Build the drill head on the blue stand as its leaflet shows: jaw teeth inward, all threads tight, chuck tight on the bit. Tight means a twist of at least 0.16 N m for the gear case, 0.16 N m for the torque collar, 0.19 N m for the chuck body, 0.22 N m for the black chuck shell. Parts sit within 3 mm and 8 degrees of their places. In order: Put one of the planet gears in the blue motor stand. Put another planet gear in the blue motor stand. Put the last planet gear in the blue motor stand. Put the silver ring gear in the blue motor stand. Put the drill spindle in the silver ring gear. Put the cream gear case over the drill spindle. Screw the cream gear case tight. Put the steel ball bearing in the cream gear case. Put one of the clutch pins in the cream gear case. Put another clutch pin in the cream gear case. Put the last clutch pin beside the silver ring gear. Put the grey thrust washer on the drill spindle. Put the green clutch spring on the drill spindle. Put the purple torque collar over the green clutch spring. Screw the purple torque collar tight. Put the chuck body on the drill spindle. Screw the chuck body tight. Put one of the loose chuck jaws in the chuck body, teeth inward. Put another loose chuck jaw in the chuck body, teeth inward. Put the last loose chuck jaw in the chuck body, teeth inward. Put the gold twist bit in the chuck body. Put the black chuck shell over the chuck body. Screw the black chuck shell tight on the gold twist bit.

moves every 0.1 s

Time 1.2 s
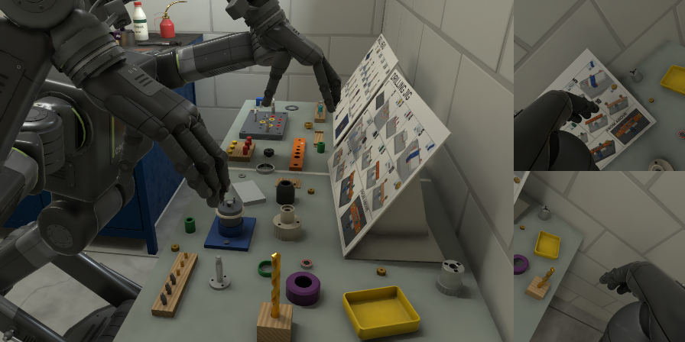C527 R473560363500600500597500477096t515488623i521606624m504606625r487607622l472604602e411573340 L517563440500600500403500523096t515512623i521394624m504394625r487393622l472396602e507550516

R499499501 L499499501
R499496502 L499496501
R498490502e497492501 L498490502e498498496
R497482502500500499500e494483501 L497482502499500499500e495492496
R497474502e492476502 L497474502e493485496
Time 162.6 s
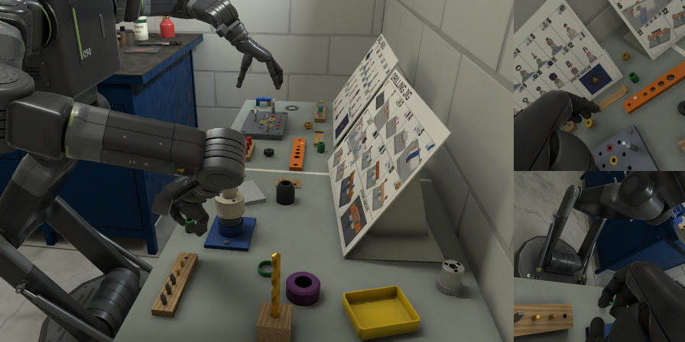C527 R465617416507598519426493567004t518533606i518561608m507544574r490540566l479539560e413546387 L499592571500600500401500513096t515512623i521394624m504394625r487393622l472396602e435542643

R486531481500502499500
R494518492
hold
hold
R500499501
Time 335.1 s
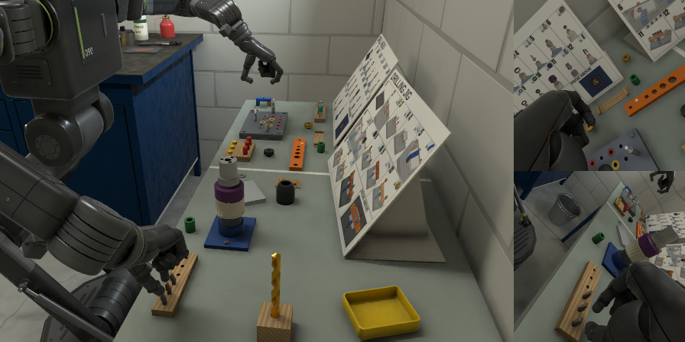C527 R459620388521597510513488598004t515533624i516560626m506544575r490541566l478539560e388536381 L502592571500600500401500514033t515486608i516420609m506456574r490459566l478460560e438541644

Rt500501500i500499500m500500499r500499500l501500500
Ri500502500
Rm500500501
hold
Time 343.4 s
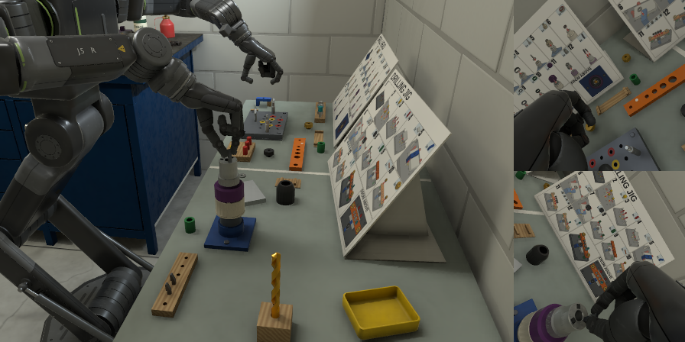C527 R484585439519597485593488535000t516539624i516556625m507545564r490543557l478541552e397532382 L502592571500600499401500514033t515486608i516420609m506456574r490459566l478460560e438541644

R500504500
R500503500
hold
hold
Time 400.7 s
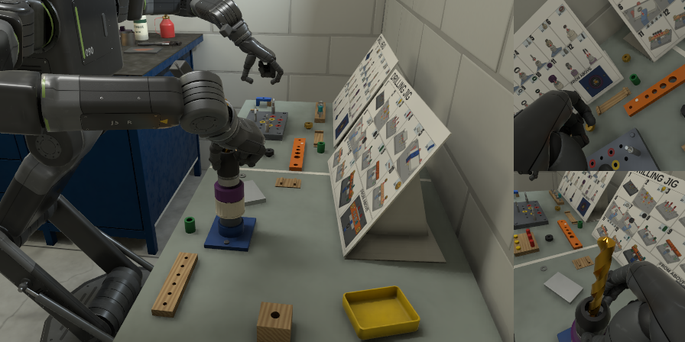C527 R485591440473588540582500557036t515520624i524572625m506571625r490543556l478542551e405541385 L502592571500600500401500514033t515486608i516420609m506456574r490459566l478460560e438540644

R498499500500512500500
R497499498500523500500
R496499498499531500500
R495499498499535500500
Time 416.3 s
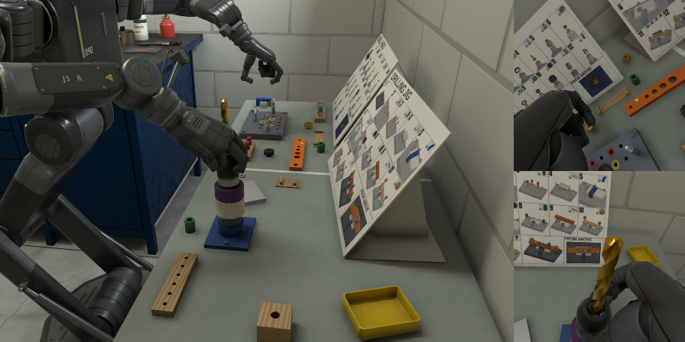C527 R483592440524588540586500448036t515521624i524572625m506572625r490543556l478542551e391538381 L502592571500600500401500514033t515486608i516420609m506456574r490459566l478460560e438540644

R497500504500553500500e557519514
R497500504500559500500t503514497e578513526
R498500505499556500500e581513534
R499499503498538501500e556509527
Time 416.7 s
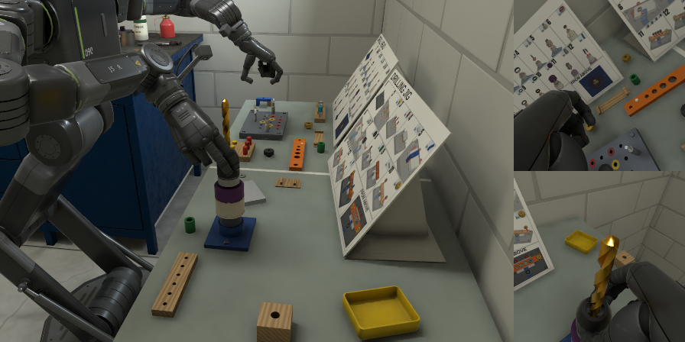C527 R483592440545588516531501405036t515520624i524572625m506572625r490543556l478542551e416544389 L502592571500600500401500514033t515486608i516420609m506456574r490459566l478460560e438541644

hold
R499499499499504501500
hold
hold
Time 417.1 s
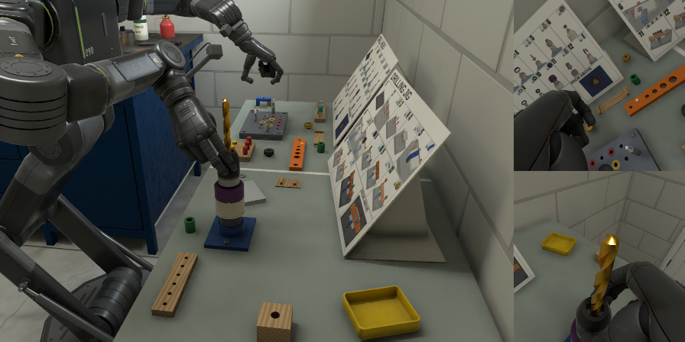C527 R483592441546588508517500401036t515520624i524572625m506571625r490543556l478542551e422546393 L502592571500600499401500514033t515486608i516420609m506456574r490459566l478460560e438540644

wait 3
R500499499
hold
hold
R500499499t503514497m500495499
R500499499500499500500t501507499i499496499m500498499
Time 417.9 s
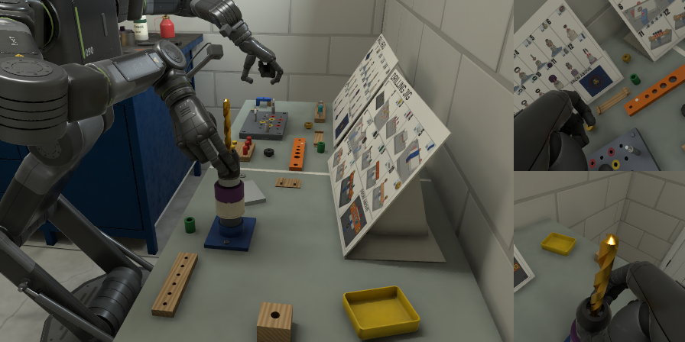C527 R483592441546588508517500401036t516520624i524572625m506571625r490543556l478542551e422546393 L502592571500600499401500514033t515486608i516420609m506456574r490459566l478460560e438540644

R500499499500497500500t500499500i500501500m500501500
R500499498500490500500
R500500497500481500500t500499500i500502500m500502500
R501500496501467500500t500499500i500502500m500502500
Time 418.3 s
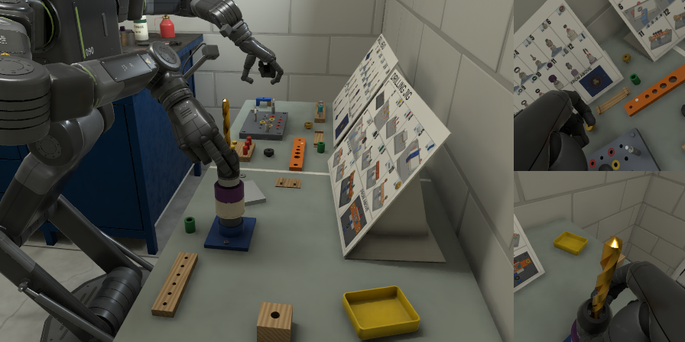C527 R483592440544588515533500406041t516517624i524574625m506573625r490543556l478542551e417544390 L502592571500600499401500514033t515486608i516420609m506456574r490459566l478460560e438540644

R501500496501454500500t500498500i500504500m500504500
R501500495501447500500t499494500i500506500m500506500r500499502l500500502
R501500496500446500500r500498506l501498505e443480485
R502498497501452499500t499497500m500504500r500499504l501496505
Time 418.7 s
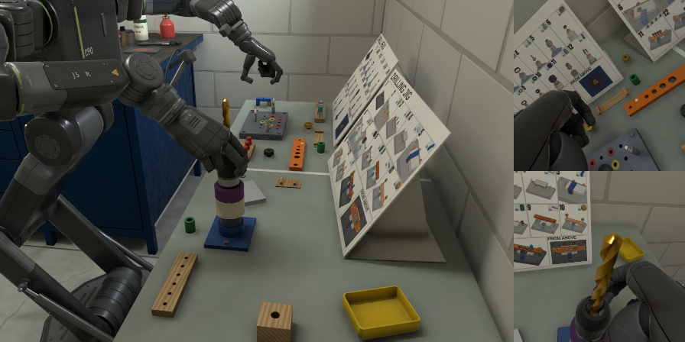C527 R483592440524589539585501447052t515512624i524580625m506579625r490541560l478541554e395538382 L501592571500600499401500514033t515486608i516420609m506456574r490459566l478460560e438540644

R504497499501460499500t500501500l501498505
R504498499501466499500r500498503l500500503
R504499500501468499500t500501500r500498504l500500503
R503499499501469499500
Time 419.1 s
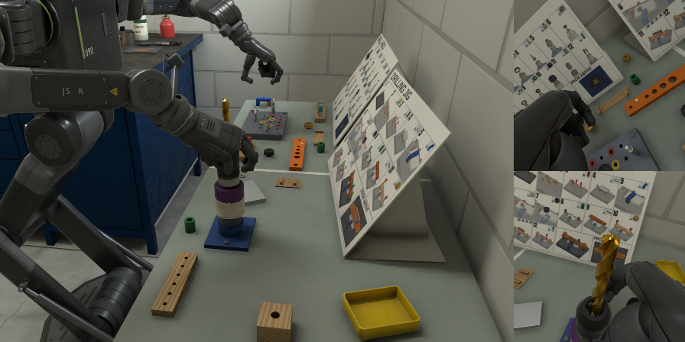C527 R484592440504588547599501489052t515513624i524580625m506580625r490539564l478539559e390536381 L502592571500600499401500514033t515486608i516420609m506456574r490459566l478460560e438540644

R503499500500469499500
R503499500500469500500r500501501
R503499501500467500500r500501501e524501504
R503499502500462500500r500501501
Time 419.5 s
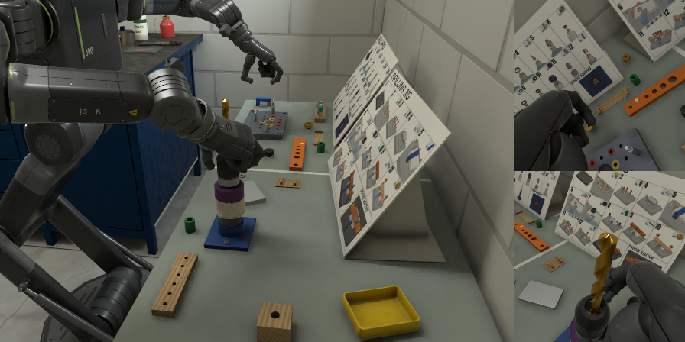C527 R484592439485588544595501531052t515513624i524580625m506580625r490540565l478539559e396536382 L502592571500600500401500514033t515486608i516420609m506456574r490459566l478460560e438541644

R503499504500456499500
R504498505501449499500r500500501
R503499505501445500500e562507526
R503499505500442500500
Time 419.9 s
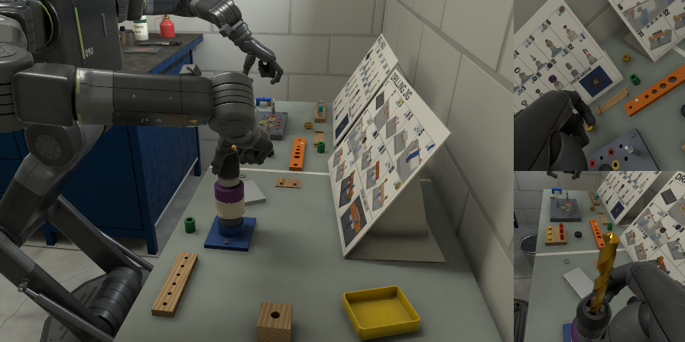C527 R485592440461588526555500583052t515513624i524580625m506580625r490540566l478539559e415539388 L502592571500600500401500514033t515486608i516420609m506456574r490459566l478460560e438541644

R501499506500442500500
R500499507500442500500
R498499506499443500500e554499548
R498498504499458500500e537496536
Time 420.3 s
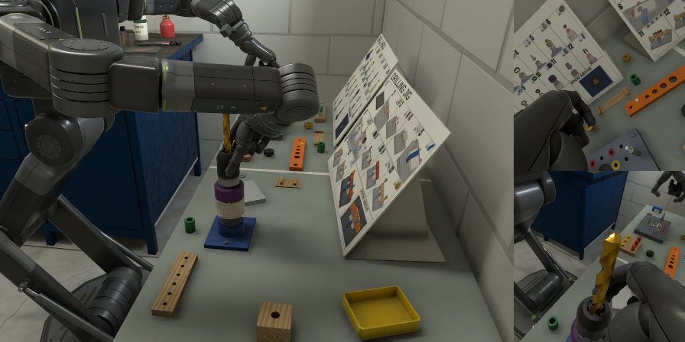C527 R485592441454588493484499599052t515513624i524580625m506580625r490540566l478539559e438541404 L502592571500600500401500514033t515486608i516420609m506456574r490459566l478460560e438541644

R499498501499479500500
hold
hold
hold
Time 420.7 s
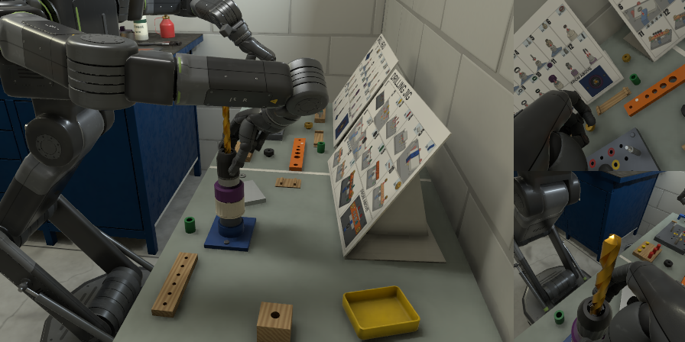C527 R485592441454588488474499597052t515513624i524580625m506580625r490540566l478539559e443540409 L502592571500600499401500514033t515486608i516420609m506456574r490459566l478460560e438541644

hold
hold
R498499501
hold
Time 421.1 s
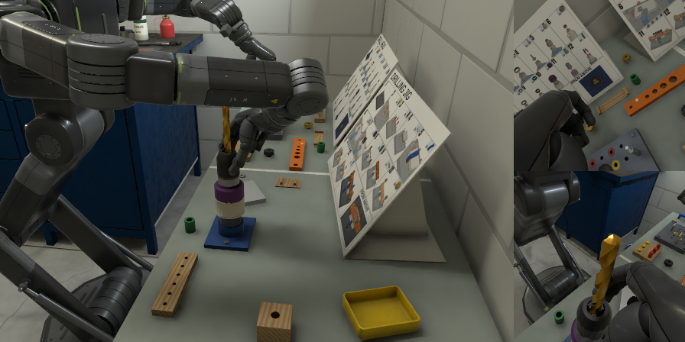C527 R485592441454588488474500597052t515513624i524580625m506580625r490540566l478539559e443540409 L502592571500600499401500514033t515486608i516420609m506456574r490459566l478460560e438541644

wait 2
Rt500502500i500498500m500499500
Rt500505500i500495500m500496500
hold
Rt500505500i500495500m500496500
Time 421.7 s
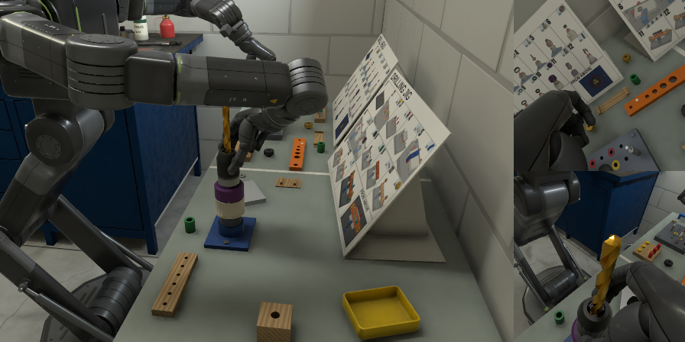C527 R485592441454588488474500597045t515517624i524576626m506577625r490540566l478539559e443540409 L502592571500600499401500514033t515486608i516420609m506456574r490459566l478460560e438541644

Rt500504500i500494500m500496501
Rt500504500m500496501
Rt500499500i499499500m500495500
R499500499500504500500m500494500
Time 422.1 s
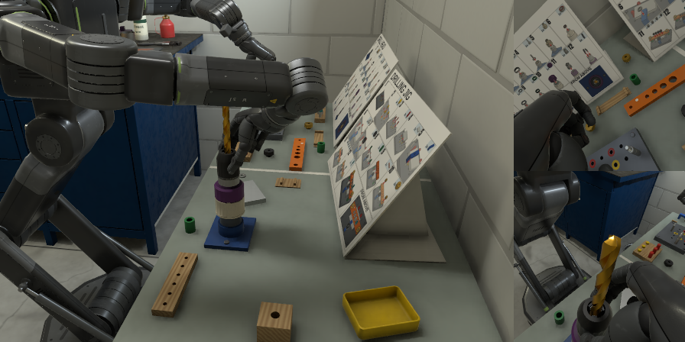C527 R485592441454588488474499597040t515518625i524573626m506573626r490540566l478539559e443540409 L502592571500600499401500514033t515486608i516420609m506456574r490459566l478460560e438541644

R499500498500511500500t500505499i499496499m500498499
R499500497500521500500t501511499i500494499m500497499r500500497l501501498
R499499496500531500500t501514498i500493499m500496498
R499500495500543500500t502511498r500500497l501501497e459499464
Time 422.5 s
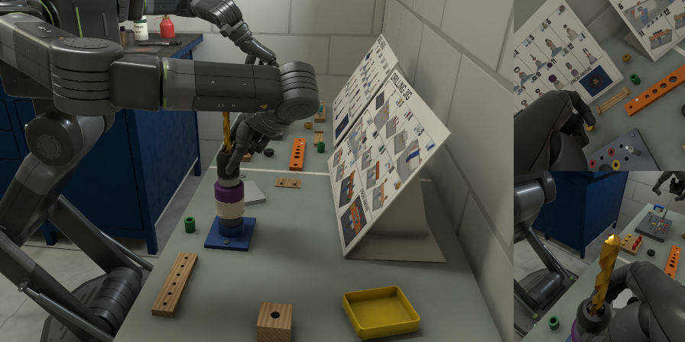C527 R485592441453588499498500600037t514520624i524572626m506572625r490540564l479540558e437541403 L502592571500600499401500514033t515486608i516420609m506456574r490459566l478460560e438541644

R498500494500554500500t502512498i499493499m500495498r500500497e444496457
R496499494500561499500t502513497i499492498m500494498r500500497l500500498e431493455
R495499494500562499500t502514497i498491498r500500497l500500498e426492461
R495500495500557500500r500500497l500500498e435492472
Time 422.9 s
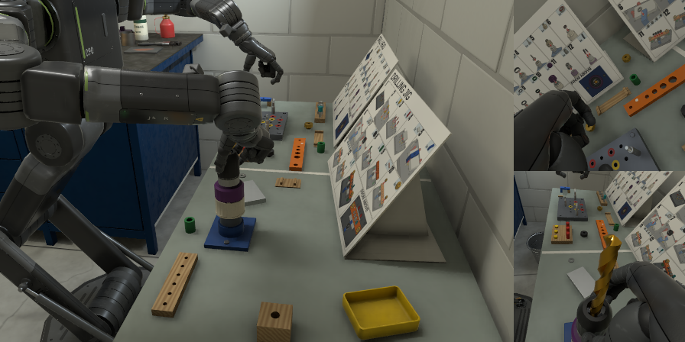C527 R485592440465588530566501575036t514520624i524572625m507572625r490540561l479540555e414538388 L502592571500600499401500514033t515486608i516420609m506456574r490459566l478460560e438540644

R495500497500550500500l500501498e446489481
R496500498500545500500r500501497l500501498e455488487
R496500499500539499500
R496500499500534499500t503513498l500501498
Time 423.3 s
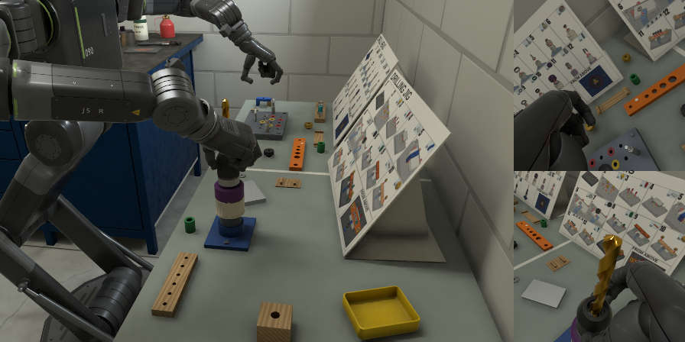C527 R484592440489588545597501523036t515520624i524572625m507572625r490541558l478541553e396535382 L502592571500600499401500514033t515486608i516420609m506456574r490459566l478460560e438541644

R496500500500530500500
R496500500501530500500r500501499
R496500501500530501500
R496500501500533501500r500501499e496508500
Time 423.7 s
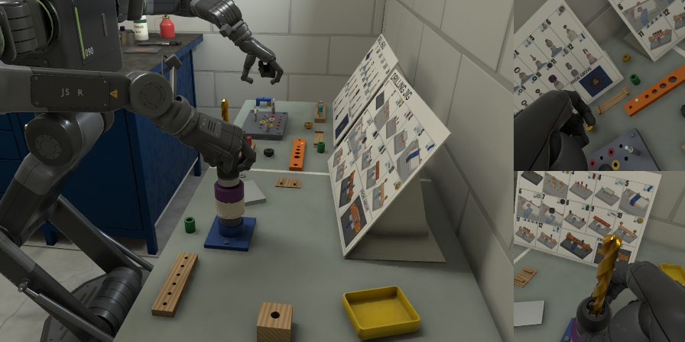C527 R483592440508588546599500484036t515521624i524572625m507572625r490542557l478542551e390534381 L502592571500600500401500514033t515486608i516420609m506456574r490459566l478460560e438541644

R497500502500534500500r500502499e503514501
R497500502500536500500
R497500502500542501500
R497500503500551501500
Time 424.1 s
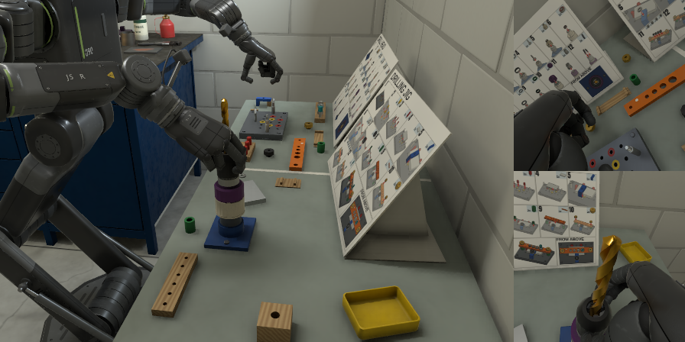C527 R483592440528588538580501440037t515520624i524572625m507572625r490543556l478542551e394539382 L502592571500600500401500514033t515486608i516420609m506456574r490459566l478460560e438540644

R497500504500557500500e572514522
R498500505499560500500e585514534
R499499504498544501500e566509531
R499499502498523501500
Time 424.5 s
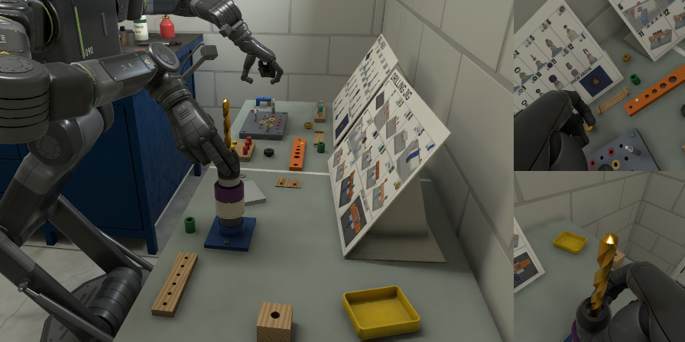C527 R483592441546588511522501402036t515520624i524572625m507571625r490543556l478542551e420544391 L502592571500600500401500514033t515486608i516420609m506456574r490459566l478460560e438540644

hold
Rt502513498i499492499m499496500
Rt502510499i499494499m500498500
hold
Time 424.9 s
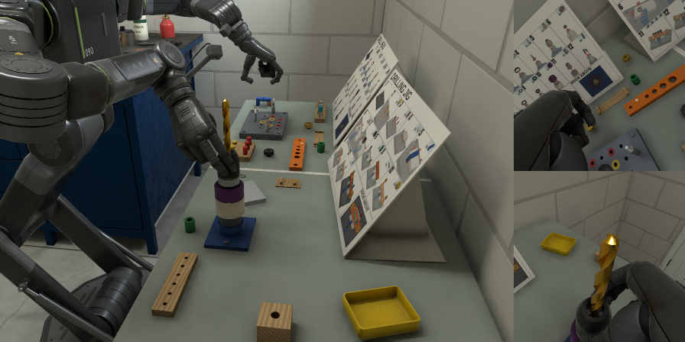C527 R483592440547588508516500401037t515520624i523572626m506571625r490543556l478542551e422545393 L502592571500600499401500514033t515486608i516420609m506456574r490459566l478460560e438540644

R500500500
Rt502511498
R500500499
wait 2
R500500499500499500500t501506499i500496499m500498499
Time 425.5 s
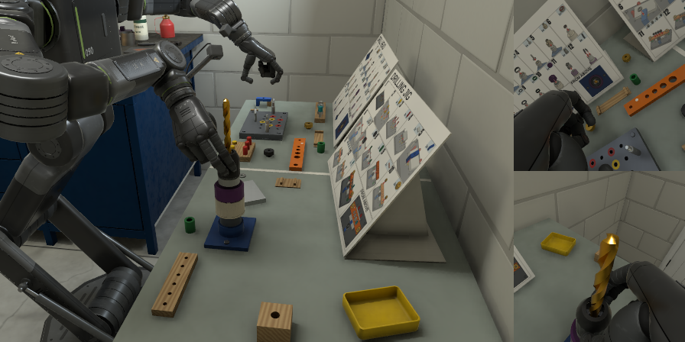C527 R483592441546588508516500401037t516520624i523572626m506572625r490543556l478542551e422545393 L502592571500600499401500514033t515486608i516420609m506456574r490459566l478460560e438540644

R500500499500497500500t500501500i500499500m500499500
R500500498500490500500t500499500i500501500m500501500
R501500497501481500500t500499500i500502500m500502500
R502500496501466500500t500498500i500502500m500503500
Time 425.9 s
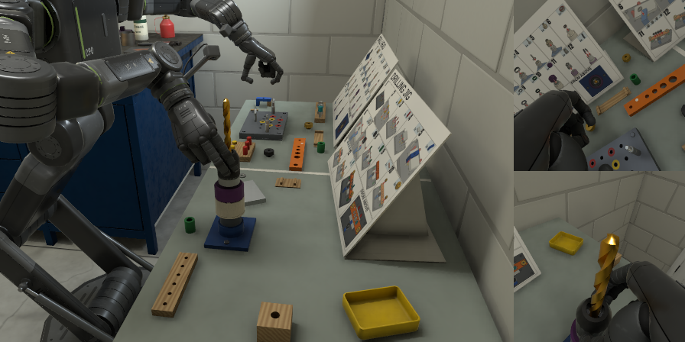C527 R483592440545588513528500404040t516517625i524573626m506573625r490543556l478542551e418544390 L502592571500600499401500514033t515486608i516420609m506456574r490459566l478460560e438541644

R502500496500454500500t500498500i500503500m500503500
R501499496500448500500t499494500i500507500m500507500r500498502l500499502
R501499496500446500500r500499504l501498503e442482485
R503498497501452499500t499498500i500504500r500498507l501498506e461483492
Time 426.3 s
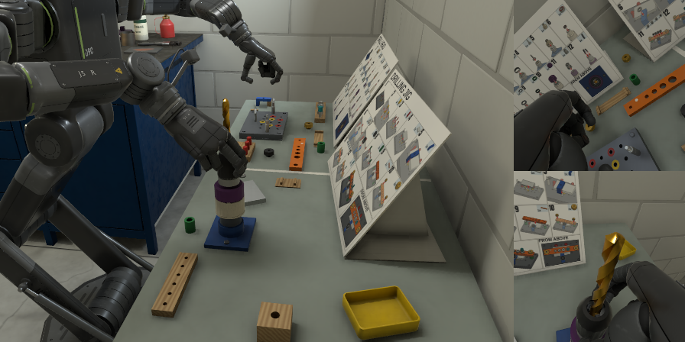C527 R483593440526589537580501440052t515512625i524580626m506579625r490542558l478541553e395538382 L502592571500600499401500514033t515486608i516420609m506456574r490459566l478460560e438540644

R504497498501461498500l500500504
R504498499501467499500r500500504l500500503
R503498499501469500500t500501500r500500502l500500502
R503499500501470500500r500500502
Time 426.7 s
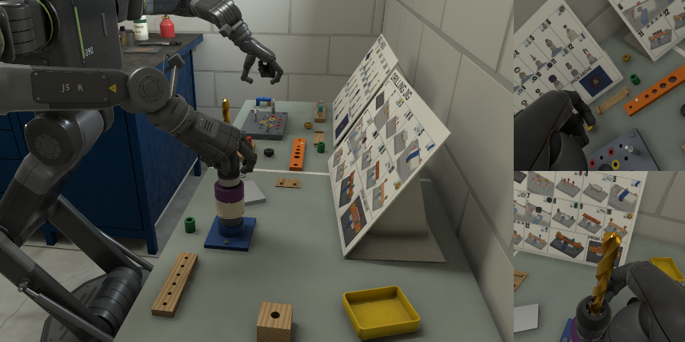C527 R484593440507589546599501483052t515513625i524581626m506580625r490541564l478540557e390535381 L502592571500600499401500514033t515486608i516420609m506456574r490459566l478460560e438540644

R503498500501469499500
R503499501500469499500r500500502l500500501
R503499501500468499500r500499501
R503499502500462500500e533504507
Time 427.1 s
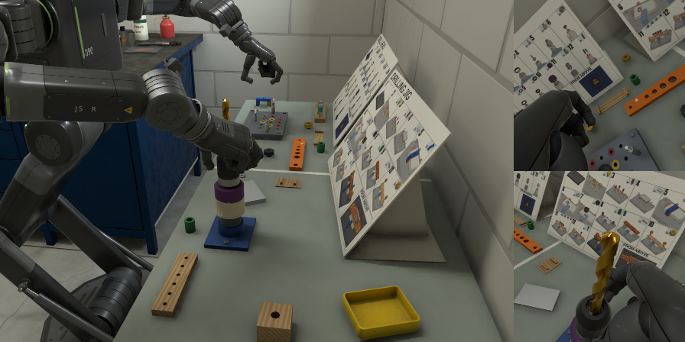C527 R484592440488588545597501524052t515513625i524581626m506580625r490541566l478540559e396536382 L502592571500600500401500514033t515486608i516420609m506456574r490459566l478460560e438540644

R503499503500456500500l501499501
R504498504501450499500
R503499505501445499500
R503499505501443500500e567506534
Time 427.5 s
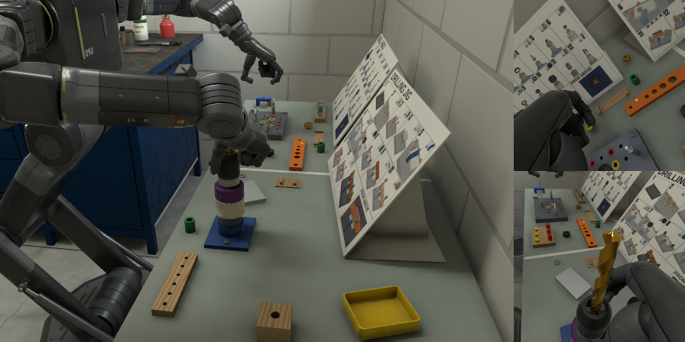C527 R485592440464588530565500576052t515513625i524581626m506580625r490540566l479539560e414539388 L502592571500600500401500514033t515486608i516420609m506456574r490459566l478460560e438541644

R502499506500442500500e567502541
R500498506499441500500e565500547
R498499506499441500500e556500549
R498498504499456500500
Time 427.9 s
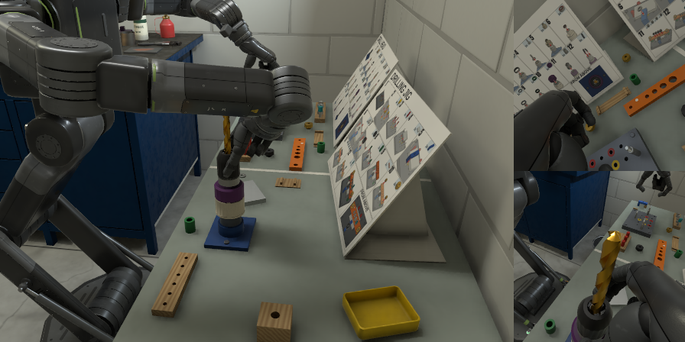C527 R485592441453588498494499600052t515513625i524581626m506581625r490540566l479539560e438540404 L502592571500600500401500514033t515486608i516420609m506456574r490459566l478460560e438540644

R499499502499477500500
hold
hold
hold
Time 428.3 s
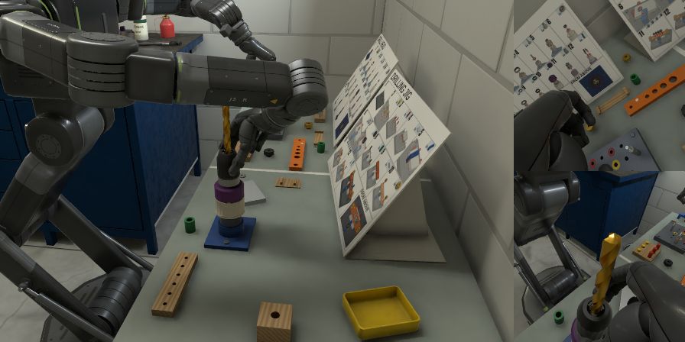C527 R485592441454588488474499597052t515513625i524581626m506580625r490540566l479539560e443539409 L502592571500600499401500514033t515486608i516420609m506456574r490459566l478460560e438540644

hold
hold
R498499500
hold
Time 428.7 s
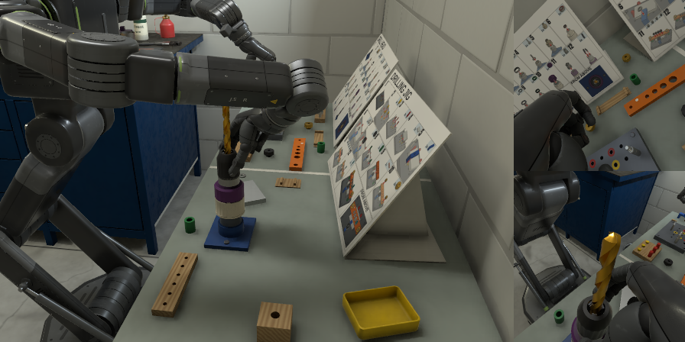C527 R485592441454588488474500597052t515513625i524581626m506580625r490540566l479539560e443539409 L502592571500600499401500514033t515486608i516420609m506456574r490459566l478460560e438540644

R498499500
hold
hold
Rt500504500i500496500m500496500
Rt500505500i500495500m500495500
